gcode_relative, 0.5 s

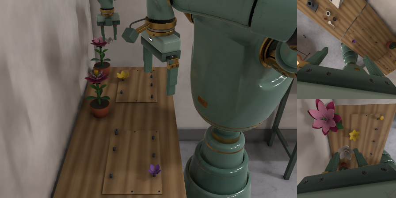R 294 -628 263, 0 1 -100, -97 24 1, 47. L 436 180 488, 0 0 -100, 0 -100 0, 110. Base. Camera 736 739 858, -36 -74 -56, -90 43 1

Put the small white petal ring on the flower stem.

T1 G91 G1 X27.9 Y-75.1 Z0.0 A0.2 B-0.2 C-11.0 S39.8
